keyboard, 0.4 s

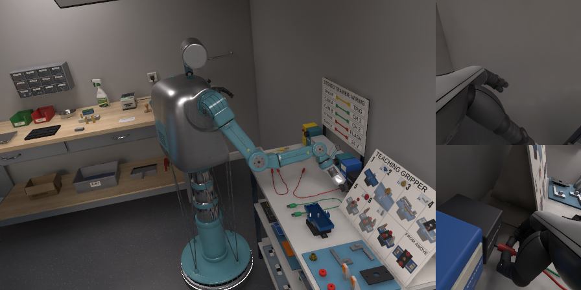R 466 903 1190, 42 89 18, 12 15 -98, 1, tips 18 34 106, 18 56 108, 6 45 62. L -24 670 1979, 62 70 -36, -51 0 -86, 96, tips 15 12 123, 21 -106 124, 4 -106 125. Base. Camera 933, -6 45 89, 99 13 0

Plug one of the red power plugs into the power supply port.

R> d4 w1 x1 thumb 2 5 -3 index 2 -4 -3
